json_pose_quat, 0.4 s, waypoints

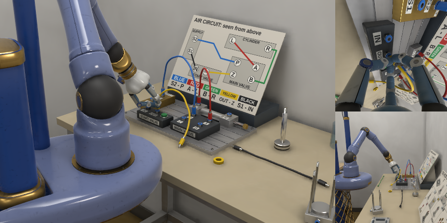R 394 355 77, 57 -9 -82, 79 -23 57, 1, tips 0 -3 141, 10 4 144, -11 4 144. Base. Camera -334 -1049 731, 44 80 -40, 87 -49 0
{"arm": {"position": [0.394, 0.355, 0.077], "rotation": [0.221, 0.756, 0.581, 0.206], "gripper": 0.001, "thumb": [0.000, -0.003, 0.141], "index": [0.010, 0.004, 0.144], "middle": [-0.011, 0.004, 0.144]}, "base": [0.000, 0.000, 0.000]}

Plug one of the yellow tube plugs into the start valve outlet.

{"arm": {"position": [0.395, 0.355, 0.067], "rotation": [0.220, 0.756, 0.581, 0.204], "thumb": [0.000, 0.004, 0.137], "index": [-0.010, -0.005, 0.131], "middle": [0.009, -0.005, 0.132]}}
